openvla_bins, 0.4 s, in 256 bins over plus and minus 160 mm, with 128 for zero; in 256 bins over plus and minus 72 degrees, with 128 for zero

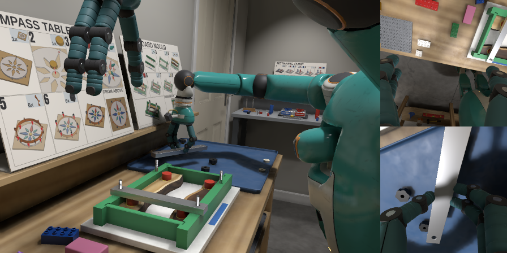R -32 75 1080, -6 98 19, -79 -16 59, 23, tips 0 -21 144, 12 22 146, -12 16 146. L -94 -61 388, -5 98 19, 20 -18 96, 126, tips 0 75 145, 12 -74 147, -12 -74 147. Base. Camera 1218, 5 -98 -19

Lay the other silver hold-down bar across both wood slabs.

149 103 114 129 105 124 16 128 128 128 128 128 128 128 128 128 128 128 128 128 128 128 255 128 128 128 128 128 128 128 128 128 128 128 128
